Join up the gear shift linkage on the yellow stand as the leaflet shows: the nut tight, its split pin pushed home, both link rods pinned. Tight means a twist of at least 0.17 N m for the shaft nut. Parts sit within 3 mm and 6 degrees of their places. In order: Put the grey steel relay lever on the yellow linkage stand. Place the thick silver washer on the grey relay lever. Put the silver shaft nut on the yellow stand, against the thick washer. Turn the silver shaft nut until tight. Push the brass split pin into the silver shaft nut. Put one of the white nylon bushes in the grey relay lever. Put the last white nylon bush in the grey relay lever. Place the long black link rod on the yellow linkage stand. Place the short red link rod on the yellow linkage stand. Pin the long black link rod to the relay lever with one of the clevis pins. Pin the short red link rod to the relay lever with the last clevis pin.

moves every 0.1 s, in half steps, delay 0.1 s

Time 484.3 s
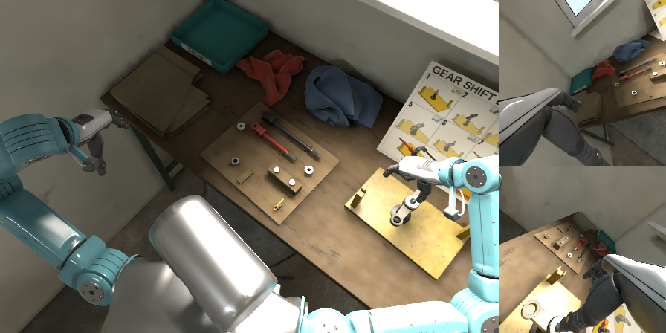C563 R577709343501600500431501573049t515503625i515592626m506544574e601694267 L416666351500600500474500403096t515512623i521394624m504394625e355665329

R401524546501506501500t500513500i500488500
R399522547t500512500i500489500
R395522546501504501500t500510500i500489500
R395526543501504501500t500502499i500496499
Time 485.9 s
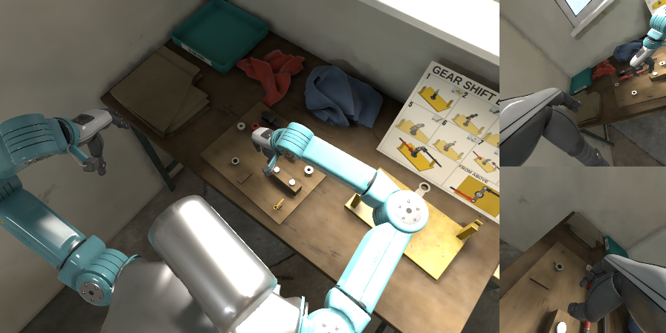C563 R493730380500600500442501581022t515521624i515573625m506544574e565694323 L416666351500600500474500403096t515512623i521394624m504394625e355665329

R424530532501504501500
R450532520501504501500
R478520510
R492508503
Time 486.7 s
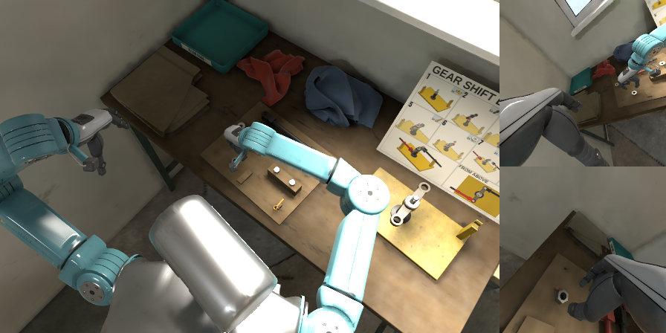C563 R478737386500600500445500583022t515521624i515573625m506544574e554696328 L416666351500600500474500403096t515512623i521394624m504394625e355665329

hold
hold
R494510492500506500500
R489520485500510500500
R488528484500510500500
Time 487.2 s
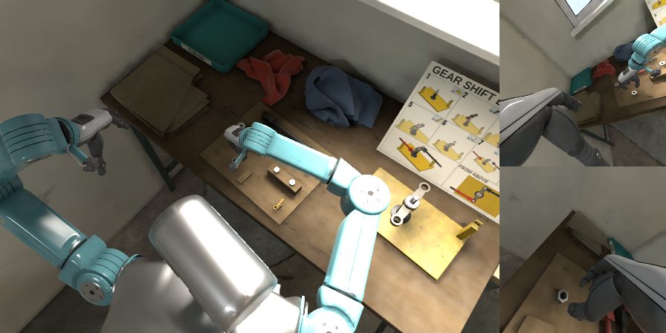C563 R478738385500600500447500585022t515521624i515573625m506544574e554697328 L416666351500600500474500403096t515512623i521394624m504394625e355665329

R492530488500510500500
R495530493
R497526497
R500516500
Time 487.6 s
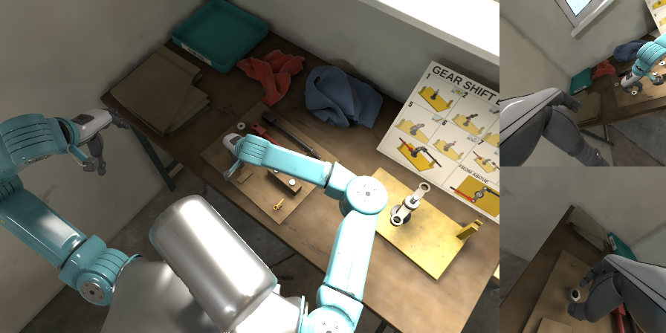C563 R476744383500600500451500587022t515521624i515573625m506544574e554699329 L416666351500600500474500403096t515512623i521394624m504394625e355665329

hold
R500502500
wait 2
Rt500505500i500496500
hold
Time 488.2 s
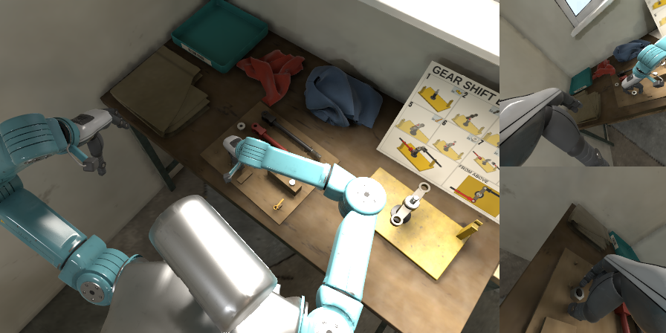C563 R476746382500600500451500587021t515522624i515572625m506544574e554701329 L416666351500600500474500403096t515512623i521394624m504394625e355665329

hold
Rt500504500i500496500
Rt500504500
Ri500496500
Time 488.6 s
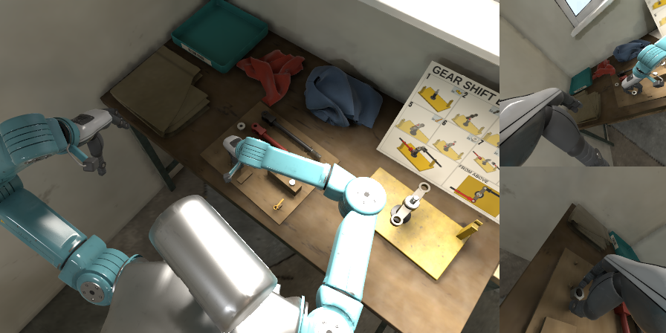C563 R476746382500600500451500587014t515527624i515568625m506544574e554700329 L416666351500600500474500403096t515512623i521394624m504394625e355665329

Rt500504500i500496500
Rt500504500i500496500
Rt500504500i500496500
Rt500501500i500498500
Rt501505498i501495498m500500498
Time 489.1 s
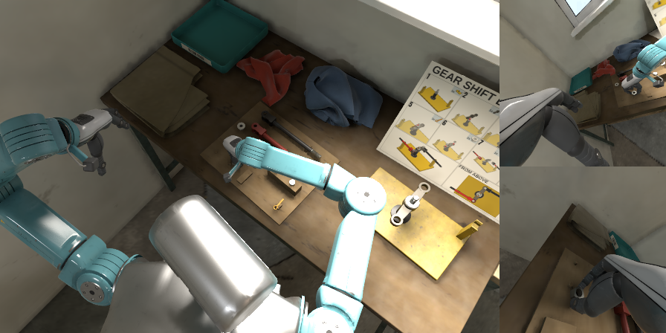C563 R476746382500600500451500587009t515530625i515564625m506544574e554700329 L416666351500600500474500403096t515512623i521394624m504394625e355665329

Rt501509497i501491497m500500497
Rt501510497m500500497
Ri501491498m500500497
Rm500500497
Rm500500497
